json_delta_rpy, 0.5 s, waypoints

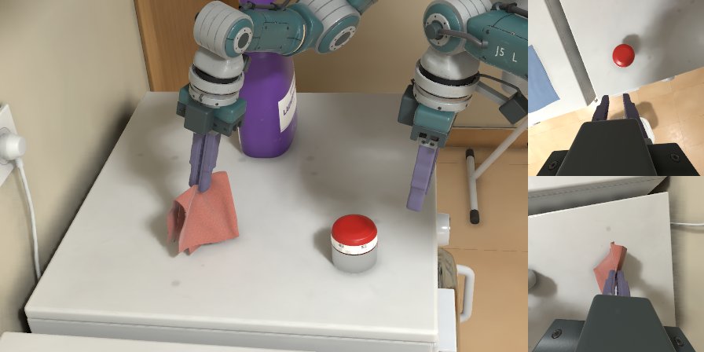R 450 -246 110, 20 -15 -97, 43 -88 22, 3. L 293 16 155, 8 -13 -99, -85 -53 0, 26. Camera 872 582 749, -44 -69 -57, -81 58 -8

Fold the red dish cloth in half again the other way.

{"right": {"position": {"x": -15.8, "y": 37.7, "z": -17.6}, "rotation": {"roll": -15.8, "pitch": -7.2, "yaw": 0.9}, "grip": 0.00}, "left": {"position": {"x": 0.0, "y": 0.1, "z": 0.0}}}
